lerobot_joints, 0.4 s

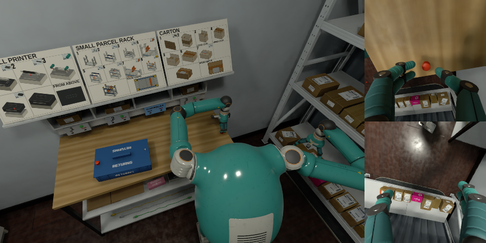R joints -42 64 66 130 -91 93 158, 199 -520 71, 0 0 -100, 87 50 0, 126, tips 0 -75 146, 12 74 147, -12 74 147. L joints 110 27 -72 88 -92 92 81, 463 -64 59, -3 0 -100, 100 -5 -3, 39, tips 0 28 145, 12 -28 147, -12 -28 146. Torso joints 387. Base. Camera -365 265 1084, 67 -5 -74, -11 -99 -3
{"right_j1.pos": -42.1, "right_j2.pos": 63.9, "right_j3.pos": 66.2, "right_j4.pos": 130.0, "right_j5.pos": -90.8, "right_j6.pos": 93.0, "right_j7.pos": 157.8, "right_grip.pos": 100, "right_thumb_x.pos": 0.0, "right_thumb_y.pos": -74.9, "right_thumb_z.pos": 145.6, "right_index_x.pos": 11.5, "right_index_y.pos": 73.7, "right_index_z.pos": 146.7, "right_middle_x.pos": -11.5, "right_middle_y.pos": 73.7, "right_middle_z.pos": 146.7, "left_j1.pos": 110.2, "left_j2.pos": 27.5, "left_j3.pos": -71.9, "left_j4.pos": 88.1, "left_j5.pos": -92.2, "left_j6.pos": 91.9, "left_j7.pos": 81.4, "left_grip.pos": 31, "left_thumb_x.pos": 0.0, "left_thumb_y.pos": 28.4, "left_thumb_z.pos": 145.1, "left_index_x.pos": 11.5, "left_index_y.pos": -27.8, "left_index_z.pos": 146.8, "left_middle_x.pos": -11.5, "left_middle_y.pos": -27.9, "left_middle_z.pos": 146.5, "t1.pos": 386.7, "forward.pos": 0.0, "left.pos": 0.0, "turn_left.pos": 0.0}

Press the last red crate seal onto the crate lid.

{"right_j1.pos": -42.1, "right_j2.pos": 63.9, "right_j3.pos": 66.2, "right_j4.pos": 129.9, "right_j5.pos": -90.8, "right_j6.pos": 93.0, "right_j7.pos": 157.7, "right_grip.pos": 100, "right_thumb_x.pos": 0.0, "right_thumb_y.pos": -74.9, "right_thumb_z.pos": 145.6, "right_index_x.pos": 11.5, "right_index_y.pos": 73.6, "right_index_z.pos": 146.8, "right_middle_x.pos": -11.5, "right_middle_y.pos": 73.6, "right_middle_z.pos": 146.8, "left_j1.pos": 110.1, "left_j2.pos": 24.7, "left_j3.pos": -72.7, "left_j4.pos": 85.2, "left_j5.pos": -93.4, "left_j6.pos": 90.8, "left_j7.pos": 81.1, "left_grip.pos": 32, "left_thumb_x.pos": 0.0, "left_thumb_y.pos": 28.9, "left_thumb_z.pos": 145.0, "left_index_x.pos": 11.5, "left_index_y.pos": -27.9, "left_index_z.pos": 146.7, "left_middle_x.pos": -11.5, "left_middle_y.pos": -28.7, "left_middle_z.pos": 146.3, "t1.pos": 386.7, "forward.pos": 0.0, "left.pos": 0.0, "turn_left.pos": 0.0}
